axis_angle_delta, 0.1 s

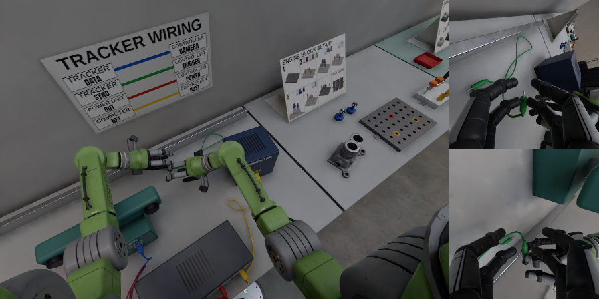R 505 126 959, 14 76 -63, -26 64 72, 59, tips 18 -38 147, 18 38 147, -18 21 147, -18 -21 146. L 569 161 964, 29 -76 -58, -25 -65 72, 20, tips 18 18 146, 18 -18 146, -18 -12 145, -18 12 145. Base. Head -6 55. Camera 105 -7 1670, 57 -6 -82, -11 -99 0

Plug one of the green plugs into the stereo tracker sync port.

right position: 0.4 1.7 -1.3; rotation: -0.78 0.04 -0.62 0.1; gripper: 6.0; thumb: 0.0 0.0 0.0; index: 0.0 0.0 0.0; ring: 0.0 0.0 0.0
left position: 0.0 0.0 0.0; rotation: -0.66 0.71 -0.24 0.1; gripper: 2.0; index: 0.0 0.0 0.0; middle: 0.0 0.8 -0.3; ring: 0.0 -0.8 -0.3
base: 0.0 0.0 0.0
head: 0.0 -0.1
